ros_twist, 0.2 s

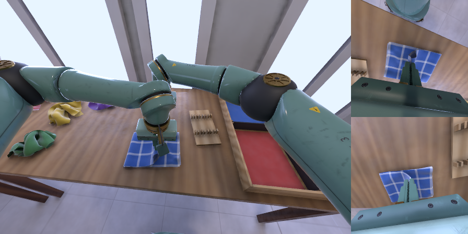R 554 100 123, -3 8 -100, 11 -99 -8, 2. L 407 87 123, 2 9 -100, -11 99 8, 3. Base. Head 5 45. Camera 191 7 494, 70 6 -71, 9 -100 0

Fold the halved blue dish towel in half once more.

right_twist: {linear: {x: -0.006, y: -0.026, z: -0.028}, angular: {x: 0.08, y: 0.01, z: -0.04}}
right_gripper: {position: 0.000}
left_twist: {linear: {x: 0.000, y: -0.020, z: -0.033}, angular: {x: 0.08, y: 0.01, z: 0.00}}
left_gripper: {position: 0.005}
cmd_vel: {linear: {x: 0.000, y: 0.000}, angular: {z: 0.00}}
head: {pan: 0.00, tilt: 0.00}
